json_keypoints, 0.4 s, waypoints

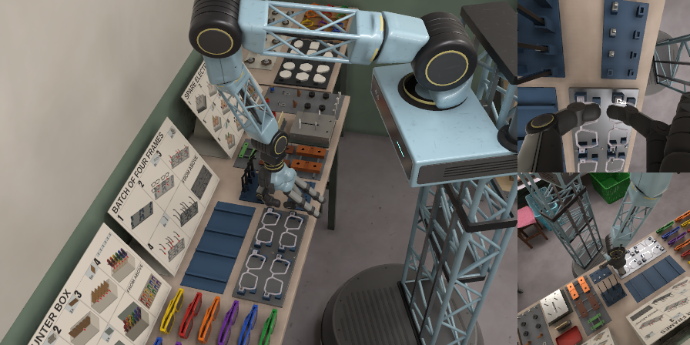R 420 -147 56, -9 4 -100, -92 38 10, 8, tips 0 -17 157, 30 125 157, 0 15 160, -30 123 159. Camera 532 1026 1390, -3 -71 -71, -99 11 -7
{"arm": {"points": [430.9, -151.2, 175.8, 433.3, -152.0, 55.0, 407.5, -141.4, 57.6], "thumb": [0.0, -16.8, 157.4], "index": [30.3, 124.8, 156.9], "middle": [0.0, 14.6, 159.8], "ring": [-30.3, 122.8, 158.7]}}

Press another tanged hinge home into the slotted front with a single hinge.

{"arm": {"points": [391.1, -214.9, 174.9, 393.3, -216.1, 54.1, 367.6, -205.4, 56.7], "thumb": [0.0, -16.2, 157.5], "index": [30.3, 124.8, 157.1], "middle": [0.0, 14.7, 159.7], "ring": [-30.3, 125.0, 156.9]}}
